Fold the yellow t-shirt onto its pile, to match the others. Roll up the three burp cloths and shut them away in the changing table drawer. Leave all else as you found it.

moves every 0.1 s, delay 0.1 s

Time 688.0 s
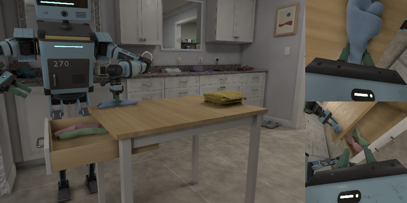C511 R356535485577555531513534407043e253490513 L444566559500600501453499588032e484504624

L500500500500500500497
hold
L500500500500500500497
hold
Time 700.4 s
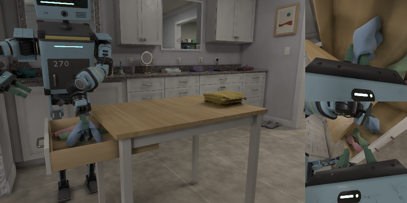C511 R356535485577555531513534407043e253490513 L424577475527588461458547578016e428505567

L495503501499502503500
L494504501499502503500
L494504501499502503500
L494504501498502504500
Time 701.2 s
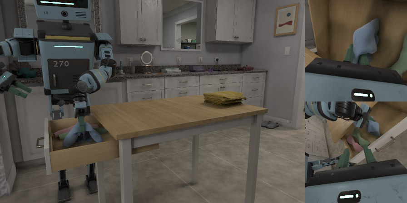C511 R356535485577555531513534407043e253490513 L419580475516589457459546578016e433508569

L496503501499501503500
L496502500
L498501500500501501500
hold
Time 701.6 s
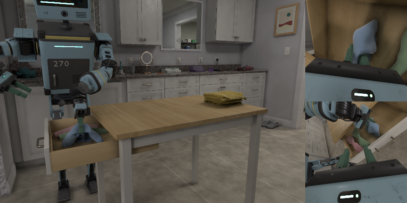C511 R356535485577555531513534407043e253490513 L418581476513589456458546579016e433508570

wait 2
L500501501
L501503502
L502505502501499499500
L502505502
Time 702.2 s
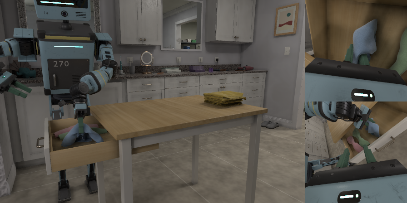C511 R356535485577555531513534407043e253490513 L418582476514589456458545579016e433509570

L501505502501500499500
L502505502501499499500
L501505502501499499500
L502506503
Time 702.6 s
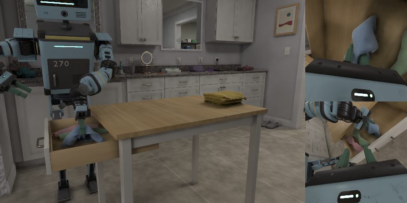C511 R356535485577555531513534407043e253490513 L419584477515589457458545579016e432510570

L502506503501499499500
L502505502501499499500
L501505502501500499500
L502505503502500499500
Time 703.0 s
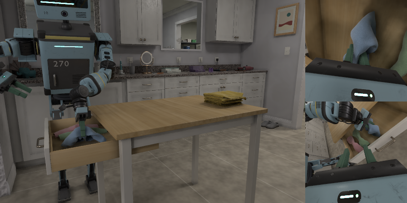C511 R356535485577555531513534407043e253490513 L420587478517590459458544579016e431510570

L502505503502499499500
L502505502
L502505502501499499500
L503505502502499499500
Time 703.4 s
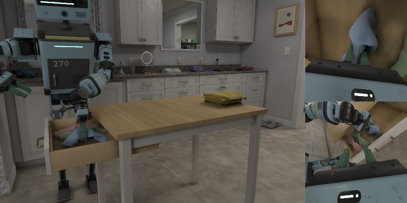C511 R356535485577555531513534407043e253490513 L420589479518590461457543580016e429511570

L503505502502499499500
L502504502
L501503502501500499500
L502503502501499499500
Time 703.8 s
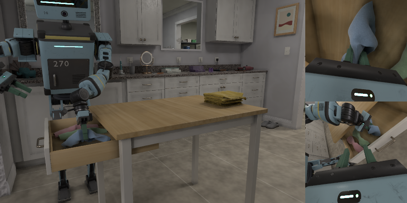C511 R356535485577555531513534407043e253490513 L421591480520591463457542580016e427511570

L501503501501499499500
L502503501501500499500
hold
hold
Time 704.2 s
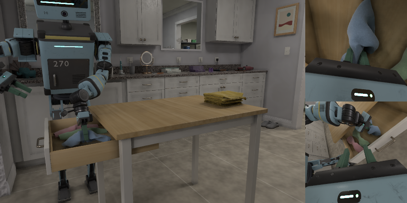C511 R356535485577555531513534407043e253490513 L422592481521591465457541581016e426511569

hold
L500499500501499500500
L501498501501499499514
L501497501501499499500
L502498501502499499525
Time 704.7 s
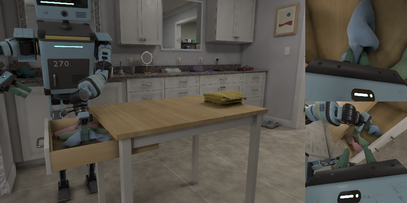C511 R356535485577555531513534407043e253490513 L422592481523591466457540581030e425511569

L501497500
L501496500501500499510
L501496501501500499500
L501496501502499499508
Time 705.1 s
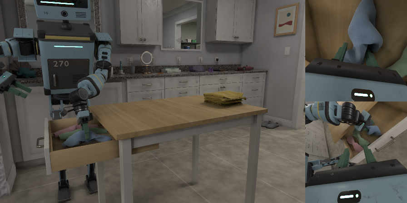C511 R356535485577555531513534407043e253490513 L423590481524592468457539581054e425510569

L501495501
L500493501501500500500
L500492503501500500500
L499490503502500500500
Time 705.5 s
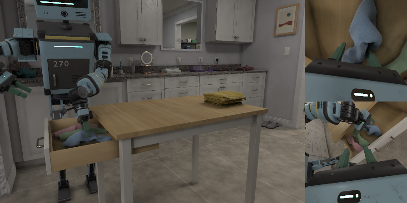C511 R356535485577555531513534407043e253490513 L423588482525592470457538582062e427509568

L499489502
L497487502501500500503
L497486504
L497485504501499500500
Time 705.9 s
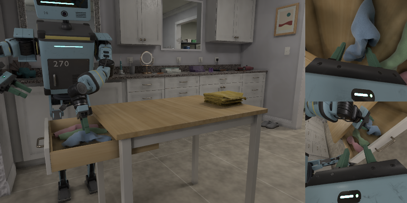C511 R356535485577555531513534407043e253490513 L422582483525593472457537582065e432507569

L497484504502499500500
L497484504
L498485504502500500500
L499484504503500500500
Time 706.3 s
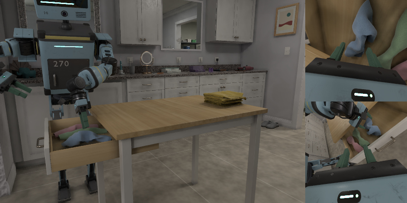C511 R356535485577555531513534407043e253490513 L421575485525593474456535583065e435504568

L499481504503500500500
L498480504503499499503
L498479504503499499500
L498479504504499499495
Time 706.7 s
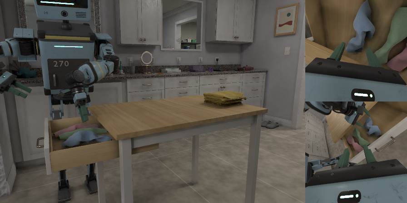C511 R356535485577555531513534407043e253490513 L420567487526594478455532584068e438499568

L500479504504499499500
L499480504504499499494
L499481504504499499500
L499482504504499499500
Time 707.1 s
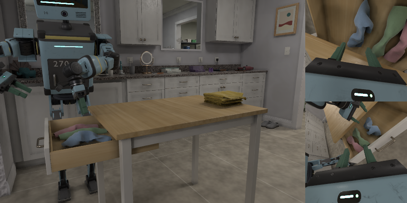C511 R356535485577555531513534407043e253490513 L420558488528595484455527585062e438495566

L499483504504499499500
L499485503503500499500
L500488502502500499503
L500491502502499499500
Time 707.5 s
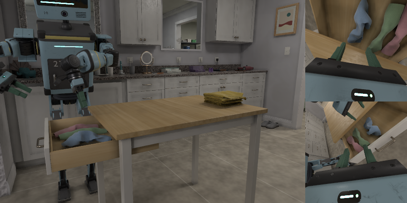C511 R356535485577555531513534407043e253490513 L419551490529595489455524586063e438491565

L500495501502499500495
L500499501501500500500
hold
hold
